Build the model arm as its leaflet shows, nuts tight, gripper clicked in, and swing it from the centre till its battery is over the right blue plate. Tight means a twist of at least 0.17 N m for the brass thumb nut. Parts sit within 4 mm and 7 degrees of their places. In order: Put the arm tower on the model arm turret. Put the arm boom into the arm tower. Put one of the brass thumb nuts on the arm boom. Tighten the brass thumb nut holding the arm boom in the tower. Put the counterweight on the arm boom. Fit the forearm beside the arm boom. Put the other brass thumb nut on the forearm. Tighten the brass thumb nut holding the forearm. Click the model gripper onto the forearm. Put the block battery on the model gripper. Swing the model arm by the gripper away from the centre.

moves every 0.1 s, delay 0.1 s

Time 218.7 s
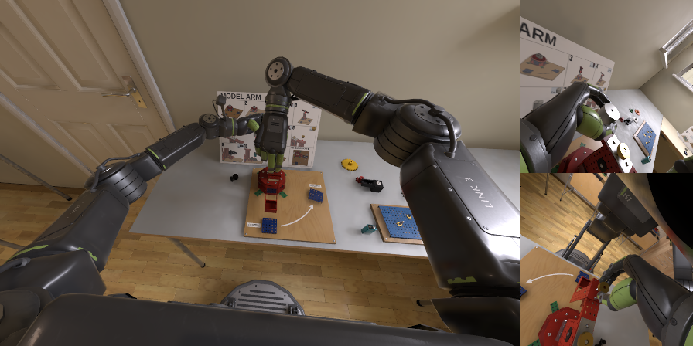C551 R509588334497600496482495402016t515530624i524561625m507561625r490543556l478542551e564544310 L512589374588524460458501409032t515477624i524430625m506430625r490457556l478458551e417578308 E505550

R501503498
Rt502516496i498490497
Rm500493497
Rt502517495
hold
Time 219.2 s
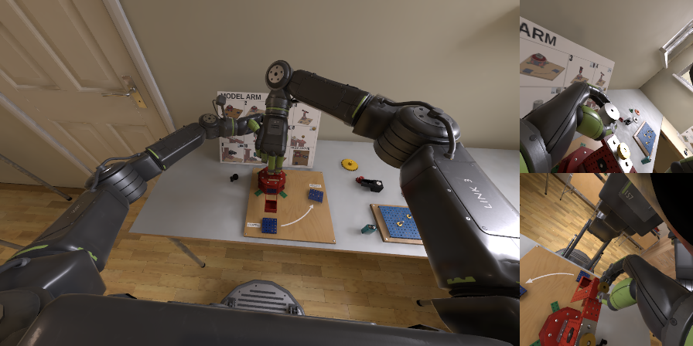C551 R509589334497600496482495402016t515530624i523561626m507561625r490543556l478542551e565544310 L512589374588524460458501409032t515477624i524430625m506430625r490457556l478458551e417578308 E505550

R501501499
R500503499
R500502498500500499500
hold
R501500499
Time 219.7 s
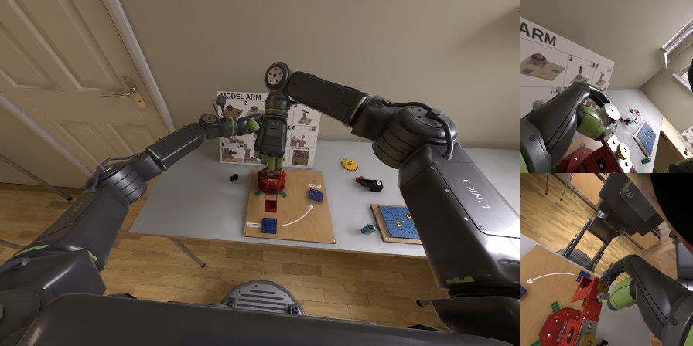C551 R509590334498600496482496402016t515530624i523561626m507562626r490543556l478542551e564545310 L512589374588524460458501409032t515477624i524430625m506430625r490457556l478458551e417578308 E505550

hold
Rt501513497i499492497m499494498
R502501498500503500500t500504499i500497499m500498499
R502501498501507500500t500499500i500501500m500501500
R502501498500514500500e514499497 L501499499
R501500499499522500500t501500500m500499500
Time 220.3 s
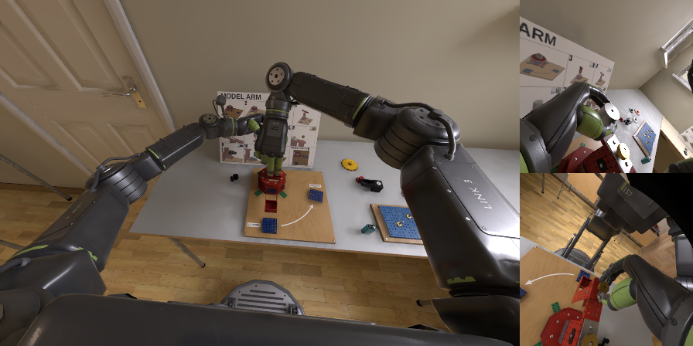C551 R509590334498600497477496403018t515530624i524562626m507563626r490543556l478542551e566545310 L512588374588524460458501409032t515477624i524430625m506430625r490457556l478458551e417578309 E505550

R501500499499536499500
R501500499499549499500i499499500e544501488
R502500499499554499500
R501498498499554499500t501502500i500498500e547492479
R500498497499550500500m500499499
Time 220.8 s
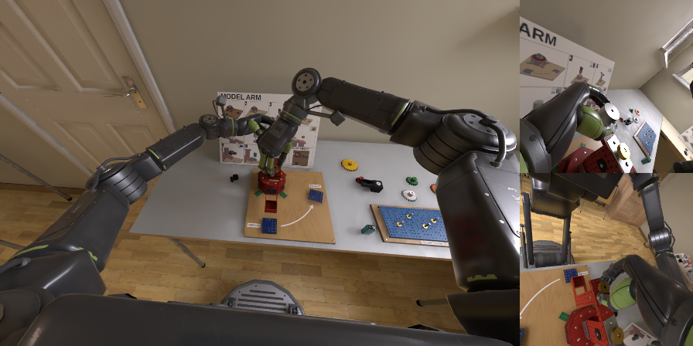C551 R509592334499600497419497442020t515528624i523563626m507563626r490543556l478542551e584545304 L512589374588524460458501409032t515477624i524430625m506430625r490457556l478458551e417578308 E505550

R500498498499545500500t501503499
R500498499499538500500e521483485
R500498500500533500500m500497499
R500498499500529500500t501503499i499499499
R500498498500526500500t501504500e503478493
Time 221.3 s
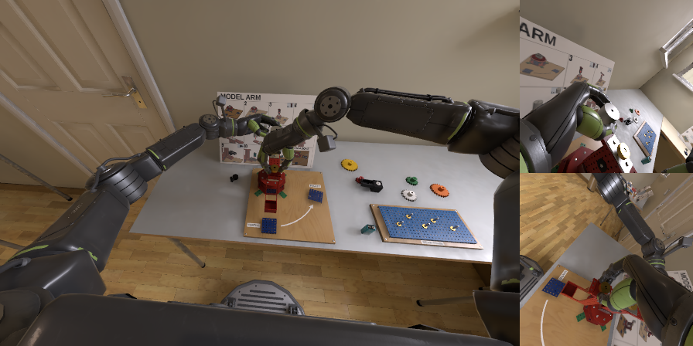C551 R509592334498600497401499517019t515528624i524562626m507564626r490543556l478542551e599536296 L512589374588524460459501409032t516477624i524430625m506430625r490457556l478458551e416578308 E505550

R500498499499525500500m500497499
R500498499499526500500t501503500i500498499m499497499r500497510l501497508
R500499499500527499500t501507498i500495499m499495498r500498509
R500499498499528499500t501511497i500493498m499494498r500499504l501499503
R500499498499532499500t501509497i499494498m500495498r500500497l501501498e486483503
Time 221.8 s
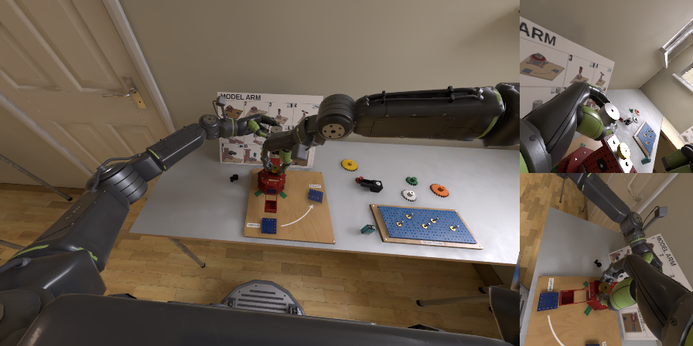C551 R509592334498600497421500562018t515529625i524562625m506563626r490540563l479539557e598525293 L512589374588524460458501409032t516477624i524430625m506430625r490457556l478458551e417578308 E505550

R500499499499536499500t501507498m500496498r500500497
R500499499499542499500t502506498i499497499r500500497l500500498
R501499499499547499500t504508498r500501497l500500498e465487513
R502500500499552498500t503511497i500498499m499492497l500500498
R503500500499555498500t502512497i499495499m498489496r500501498l500501498e450490515
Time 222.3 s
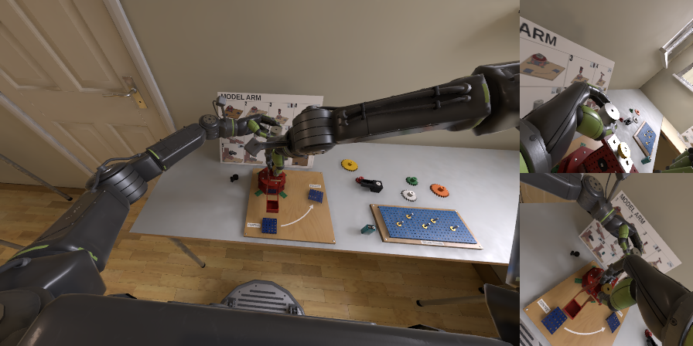C551 R509591334497600497481503598015t515531623i523558624m508565626r490541559l479540554e587517297 L512589374588524460459501409032t516477624i524430625m506430625r490457556l478458551e417578309 E505550

R504500498498556498500t500509498m498491497r500501498l500501498
R504500497498556499500e452500512
R504500495498556499500t499500500i500501500m499492497l500501499e455504510 Lt500480495m500507498
R503500494497552499500t498496501i501502501m499493498r499501499l500501499e462508508
R502500493497532499500t497494502i501503501m499493498
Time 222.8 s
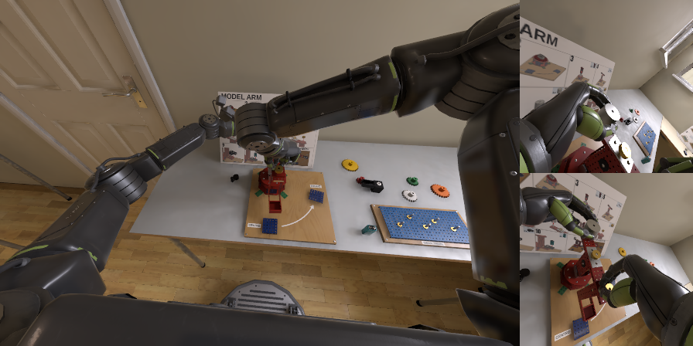C551 R510591335497600499575503566003t519541621i522554624m507565626r490542557l478541552e563515303 L512589374588524460458501409032t516479624i523432625m506432625r490457556l478458551e417578308 E505550

R501500493498512500500t496494502i501503501m499494498r500500501l501500501
R500500493t495494501m499495498r500499502l501499502
Rt494495501i500502500r500499503l501499503
Rt496498500i500501500m500497499
R499501496t501503500i500499500m500499500r500500499l500500499
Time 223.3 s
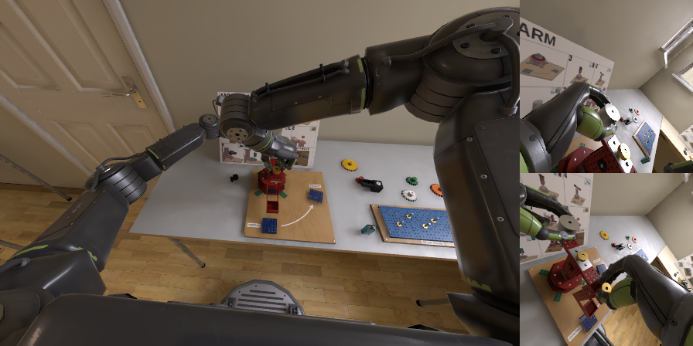C551 R510591334498600499591502541015t518532624i524559625m506565626r490542558l479541553e556516304 L512589374588524460458501409032t515479624i524432625m506432625r490457556l478458551e417578308 E505550

R498501495498498501500t504503499i500499500m500501500
R498500495498496501500t503500500i500502500m500503500
R499500496499491501500t502497499i499503499m500504499r500501499l500501499
R500500498500473502500t498493500i500508499m500505498r500500502l500500502 Lt501478494
R501500499500454502500t496493501i499508500r500497503l500499502
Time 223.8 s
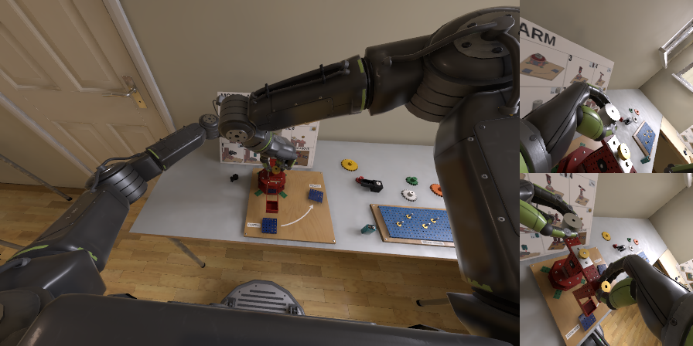C551 R509591334498600498588503547019t521532624i524563625m506569627r490542557l478541552e557516304 L512589374588524460458501409032t515478624i524432625m506431625r490457556l478458551e417578308 E505550

R502499499501444502500t495495501i499508500m500500499r500499506l501498505e544495491
R502499499501442502500i499503500m500498500
R501498499501442502500t498499500i500499500r500500503l500500503e553506486
R500499499502444502500t499499500r500500502l500500502
R500498499502449502500r500500502l500500502
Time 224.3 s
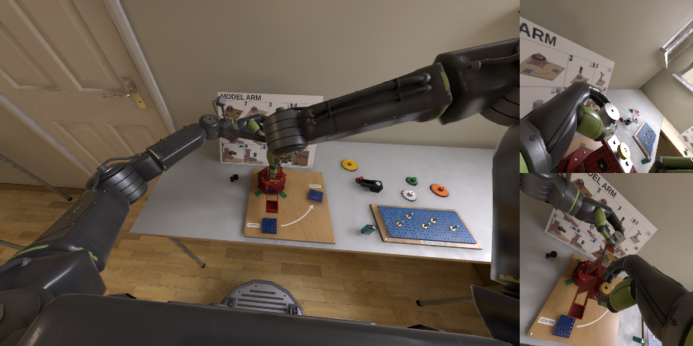C551 R509591334498600497509503599030t516525624i523571625m506570625r490540563l479539557e580515299 L512589374588524460459501409032t515477624i524431625m506431625r490457556l478458551e417578309 E505550

R500499499501454502500r500500502e532507485
R500499499501458502500
R500498499501463502500
R500498500501467502500
R499498500501467502500e512526502
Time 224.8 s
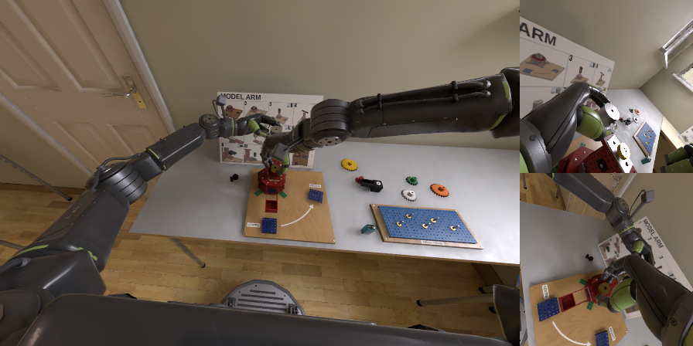C551 R509591334499600497432501573030t515524624i524569625m506570625r490540566l478539559e596520293 L512589374588524460458501409032t515477624i524430625m506430625r490457556l478458551e417578309 E505550

R500498500501467502500e510538506
R501499499501465501500
R501500499501462501500
R500500499501457501500
R500499498502452501500
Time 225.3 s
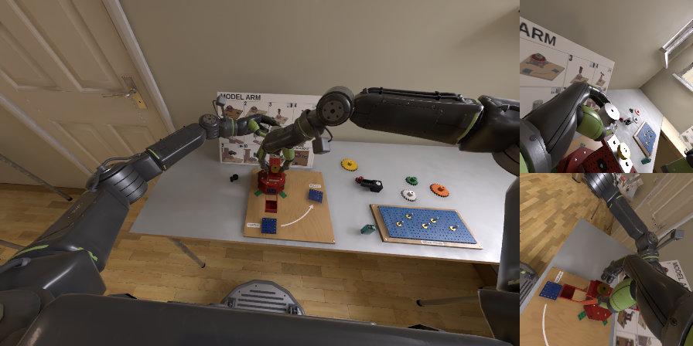C551 R509591334498600497402498517030t515524624i524569625m506570625r490540566l478539559e599536296 L512589374588524460458501409032t515477624i524430625m506430625r490457556l478458551e416578308 E505550

R500499498502448501500
R500500498502445501500e456512523
R499500498502443501500 Lt501480495i499509497
R500499499502442501500e445494518
R500500499502442500500
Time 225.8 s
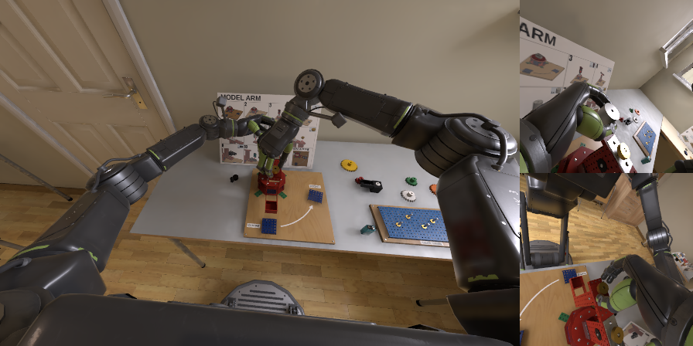C551 R509592333497600498431496428030t515524624i524569625m506570625r490540566l478539559e580547306 L512590374588524460458501409032t515477624i524430625m506430625r490457556l478458551e417578308 E505550

R500499499503443500500e446490510
R500499498502456499500e462485503
R502499499501479499500
R503499500501495499500
hold
